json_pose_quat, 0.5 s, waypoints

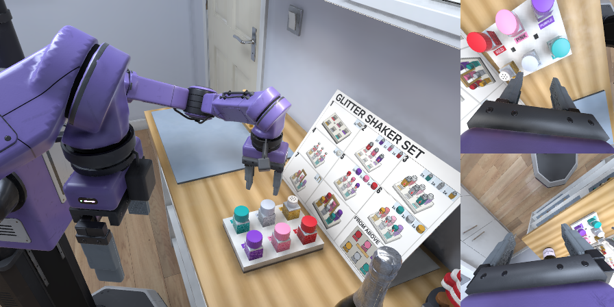R 335 -262 322, 0 0 -100, 0 100 0, 94. L 517 85 118, 1 1 -100, -97 23 -1, 56. Base. Camera 490 -527 654, -7 81 -59, 100 9 1
{"right": {"position": [0.335, -0.262, 0.322], "rotation": [0.000, 0.000, -1.000, -0.001], "gripper": 0.094}, "left": {"position": [0.517, 0.085, 0.118], "rotation": [0.005, -0.620, 0.785, 0.000], "gripper": 0.056}, "base": [0.000, 0.000, 0.000]}

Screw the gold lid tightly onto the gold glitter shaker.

{"right": {"position": [0.334, -0.261, 0.323], "rotation": [0.000, 0.000, -1.000, 0.000]}, "left": {"position": [0.432, 0.233, 0.112], "rotation": [-0.002, -0.856, 0.517, 0.001]}}
